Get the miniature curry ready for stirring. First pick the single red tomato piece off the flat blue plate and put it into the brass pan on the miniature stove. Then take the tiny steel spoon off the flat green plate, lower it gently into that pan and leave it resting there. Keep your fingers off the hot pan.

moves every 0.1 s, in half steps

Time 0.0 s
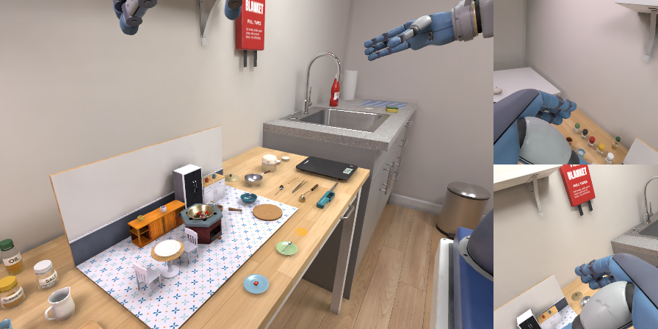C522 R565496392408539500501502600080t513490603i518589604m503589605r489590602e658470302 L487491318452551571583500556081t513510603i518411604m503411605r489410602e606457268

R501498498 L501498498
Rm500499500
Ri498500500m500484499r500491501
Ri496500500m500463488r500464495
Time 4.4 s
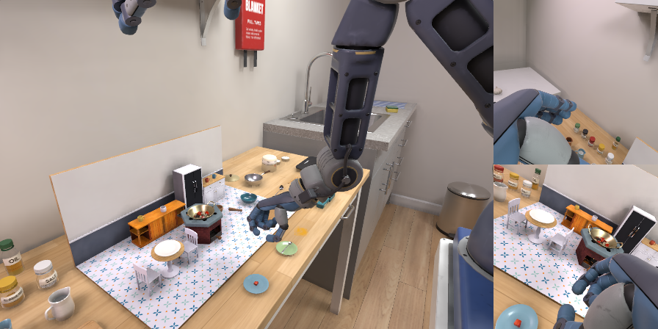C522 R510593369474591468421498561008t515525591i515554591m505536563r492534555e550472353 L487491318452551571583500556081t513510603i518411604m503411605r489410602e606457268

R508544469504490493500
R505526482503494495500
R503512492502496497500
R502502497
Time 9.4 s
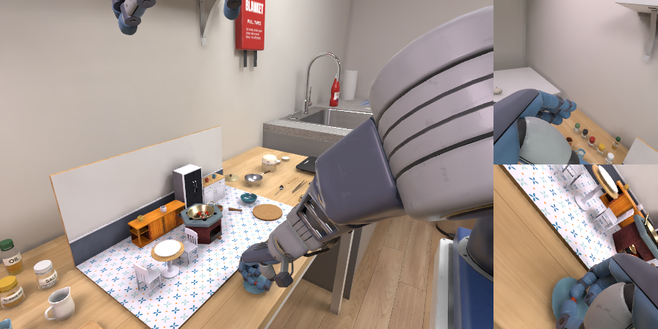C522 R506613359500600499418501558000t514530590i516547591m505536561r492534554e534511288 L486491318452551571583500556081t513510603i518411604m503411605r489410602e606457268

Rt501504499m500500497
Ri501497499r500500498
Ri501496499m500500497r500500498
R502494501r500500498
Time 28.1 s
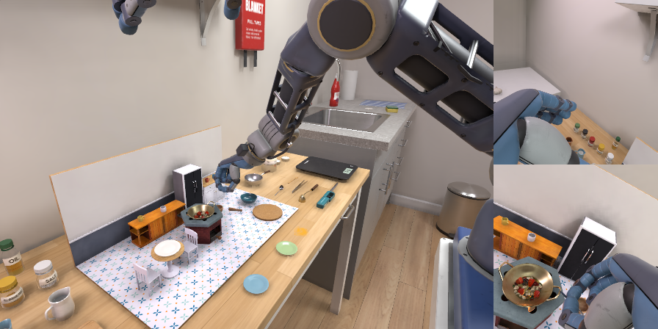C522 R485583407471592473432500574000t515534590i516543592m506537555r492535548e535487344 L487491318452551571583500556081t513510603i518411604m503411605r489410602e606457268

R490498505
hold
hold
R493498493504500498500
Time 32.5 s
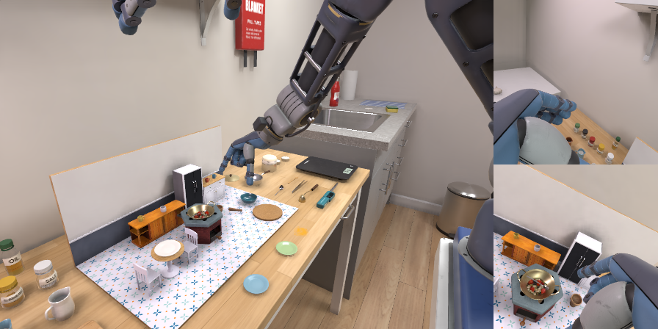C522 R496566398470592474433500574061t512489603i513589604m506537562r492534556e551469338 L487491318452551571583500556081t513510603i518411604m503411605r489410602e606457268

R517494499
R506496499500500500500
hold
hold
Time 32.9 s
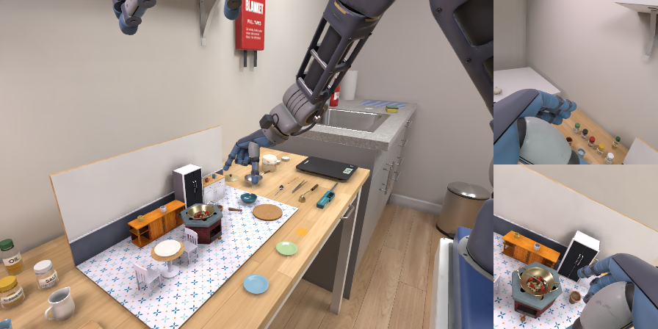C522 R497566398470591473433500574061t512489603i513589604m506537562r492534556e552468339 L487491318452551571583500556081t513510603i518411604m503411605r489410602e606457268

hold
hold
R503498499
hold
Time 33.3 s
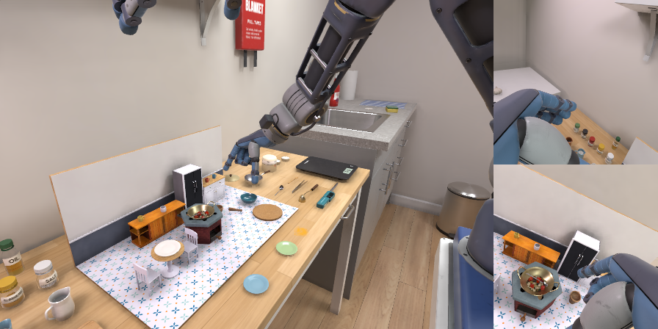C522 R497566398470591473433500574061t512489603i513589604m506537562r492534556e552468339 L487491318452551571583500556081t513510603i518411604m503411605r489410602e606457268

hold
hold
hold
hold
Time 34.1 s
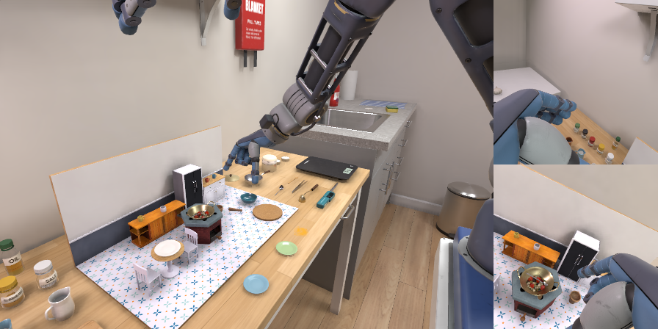C522 R497566398470591473433500574061t512489603i513589604m506537562r492534556e552468339 L487491318452551571583500556081t513510603i518411604m503411605r489410602e606457268

done
